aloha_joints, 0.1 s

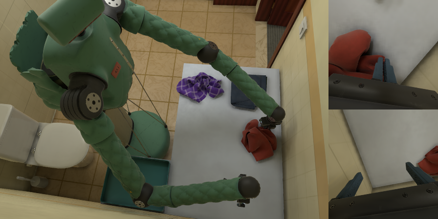R joints 25 33 -9 98 37 -116 13, 763 -455 272, 0 0 -100, 0 100 0, 110. L joints 59 2 -78 37 63 -71 -40, 947 -26 28, 0 0 -100, 97 25 0, 5. Torso joints 945. Base. Camera 560 -579 1547, -16 36 -92, 98 14 -11
[1.030, 0.035, -1.365, 0.638, 1.097, -1.236, -0.696, 0.04, 0.434, 0.573, -0.151, 1.707, 0.654, -2.021, 0.221, 1.00, 0.945, 0.000, 0.000, 0.000]

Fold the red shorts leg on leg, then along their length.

[1.047, 0.087, -1.359, 0.763, 1.086, -1.294, -0.652, 0.06, 0.433, 0.574, -0.149, 1.710, 0.655, -2.023, 0.222, 1.00, 0.946, 0.000, 0.000, 0.000]
